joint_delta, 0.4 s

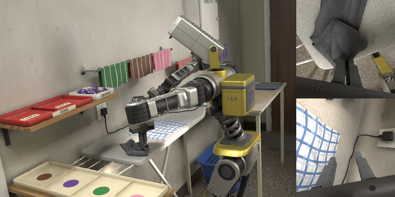R joints 99 39 -106 121 -131 47 -28, 473 -18 1008, 57 48 -67, 51 43 74, 40. L joints 88 74 -97 133 83 -84 25, 312 266 924, 0 0 -100, -57 -82 0, 5. Torso joints 420. Base. Camera -568 1483 1513, 55 -80 -24, -84 -54 -10

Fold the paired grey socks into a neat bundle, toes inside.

L502474511443515496467495 B500500500
